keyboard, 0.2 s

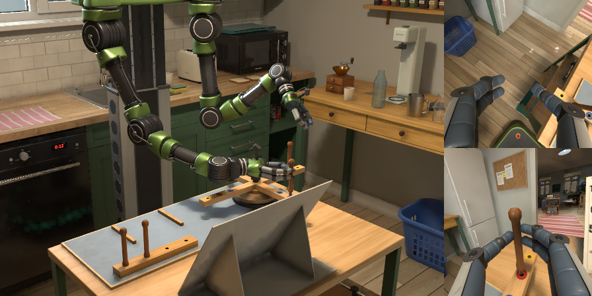R 224 680 1652, 92 -1 -39, -39 0 -92, 9, tips 0 -15 145, 12 12 146, -12 12 146. L 341 646 2064, 54 82 -17, -31 0 -95, 43, tips 0 31 146, 12 -30 146, -12 -30 147. Base. Camera 847, 0 34 94, 100 0 0

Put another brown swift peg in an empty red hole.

R> f4 x9
